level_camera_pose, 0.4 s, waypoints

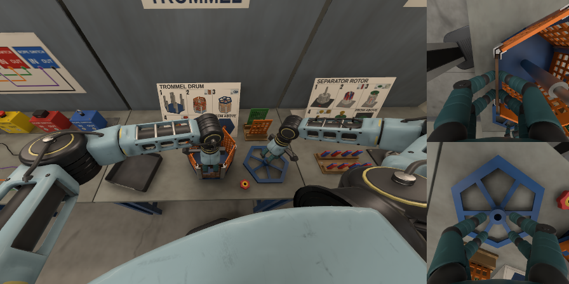R 274 610 321, 0 100 0, -85 0 -52, 36, tips 19 -26 131, 19 26 131, -19 26 131, -19 -26 131. L -11 520 238, 0 100 0, -2 0 100, 0, tips 19 6 131, 19 -9 131, -19 -8 130, -19 6 130. Base. Camera 692, 0 83 55, 100 0 0
R569653330500600500415500448036t500500500i500500500m500500500r500500500 L497630309500600500498500600000t500500500i500500500m500500500r500500500 B500500500

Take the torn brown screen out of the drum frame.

R569653330500600500415500448035 L497629310500600500498500600000t500485492i500523487m500523487r500479488
